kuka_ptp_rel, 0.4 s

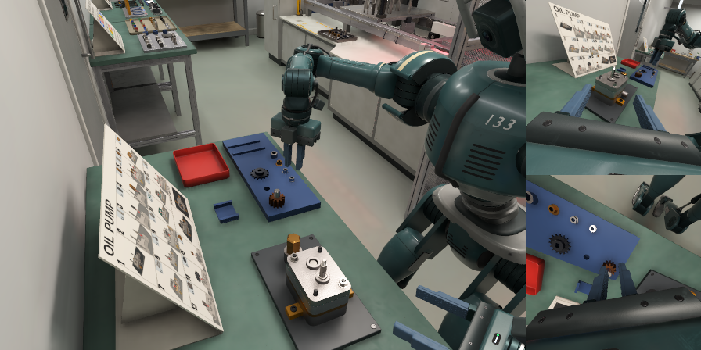R joints 92 61 -80 123 -84 98 24, 377 -239 131, 2 0 -100, -61 79 -1, 20. L joints 63 92 -88 123 8 32 -119, 395 220 138, 45 -88 -13, -89 -45 -1, 75. Torso joints 368. Base. Camera 725 446 631, -29 -76 -57, -93 37 -2

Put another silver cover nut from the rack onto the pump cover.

R: PTP_REL {A1 -5.67, A2 14.16, A3 -4.04, A4 5.07, A5 -6.39, A6 -6.83, A7 -37.02}
R: GRIP(23.0)
L: PTP_REL {A1 -0.09, A2 -0.11, A3 -0.12, A4 -0.16, A5 0.16, A6 0.07, A7 -0.30}
SET_torso({t1 1.0})
